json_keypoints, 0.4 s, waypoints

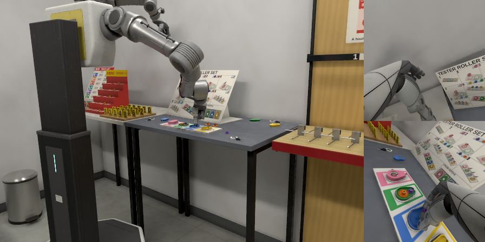R 399 -414 874, -4 11 -99, 94 35 0, 3, tips 17 37 123, 18 64 124, 7 49 67, -11 46 60. L 674 -41 1347, 0 0 -100, -100 0 0, 104, tips 9 10 133, 25 -112 135, 7 -113 135, -11 -113 131. Base. Camera -953 -1142 1196, 84 51 -19, 51 -86 -3
{"right": {"points": [404.1, -427.2, 993.5, 388.0, -417.8, 874.4, 409.6, -409.8, 874.3], "thumb": [17.4, 37.2, 122.7], "index": [18.5, 64.2, 124.0], "middle": [7.2, 48.6, 67.3], "ring": [-10.8, 46.2, 60.3]}, "left": {"points": [674.6, -41.2, 1467.3, 612.6, -41.0, 1347.4, 736.3, -40.9, 1347.2], "thumb": [8.8, 9.9, 133.1], "index": [24.9, -112.5, 134.8], "middle": [6.5, -112.5, 135.3], "ring": [-11.4, -113.3, 131.3]}, "base": [0.0, 0.0, 0.000]}

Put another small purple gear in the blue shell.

{"right": {"points": [404.3, -427.2, 990.3, 389.4, -417.4, 871.2, 408.5, -410.3, 871.1], "thumb": [17.4, 45.2, 119.8], "index": [20.1, 56.7, 120.5], "middle": [7.2, 47.8, 68.0], "ring": [-10.8, 45.4, 61.0]}, "left": {"points": [674.8, -41.2, 1467.1, 612.9, -41.0, 1347.2, 736.6, -40.9, 1347.1]}, "base": [0.2, 0.0, 0.000]}
